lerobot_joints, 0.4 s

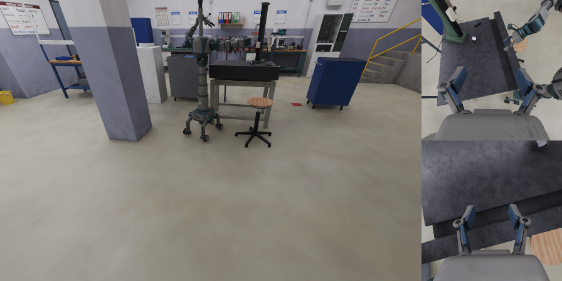R joints 115 74 -106 145 -117 69 66, 422 -243 1170, 65 13 -75, 19 -98 -1, 68. L joints 101 41 -42 99 -65 85 -9, 426 93 1492, 23 -80 -56, -97 -20 -12, 96. Torso joints 463. Base. Camera -2091 -1494 1459, 71 46 -54, 54 -84 0
{"right_j1.pos": 115.3, "right_j2.pos": 74.4, "right_j3.pos": -106.3, "right_j4.pos": 144.6, "right_j5.pos": -117.2, "right_j6.pos": 68.6, "right_j7.pos": 66.3, "right_grip.pos": 70, "left_j1.pos": 100.5, "left_j2.pos": 40.9, "left_j3.pos": -42.3, "left_j4.pos": 98.7, "left_j5.pos": -65.4, "left_j6.pos": 84.8, "left_j7.pos": -9.2, "left_grip.pos": 100, "t1.pos": 463.2, "forward.pos": 0.0, "left.pos": 0.0, "turn_left.pos": 0.0}

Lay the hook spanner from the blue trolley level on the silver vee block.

{"right_j1.pos": 115.3, "right_j2.pos": 74.6, "right_j3.pos": -106.3, "right_j4.pos": 144.6, "right_j5.pos": -117.2, "right_j6.pos": 68.5, "right_j7.pos": 66.1, "right_grip.pos": 70, "left_j1.pos": 100.6, "left_j2.pos": 40.8, "left_j3.pos": -42.4, "left_j4.pos": 98.7, "left_j5.pos": -65.5, "left_j6.pos": 84.7, "left_j7.pos": -9.1, "left_grip.pos": 100, "t1.pos": 463.2, "forward.pos": -68.3, "left.pos": 13.6, "turn_left.pos": 4.7}
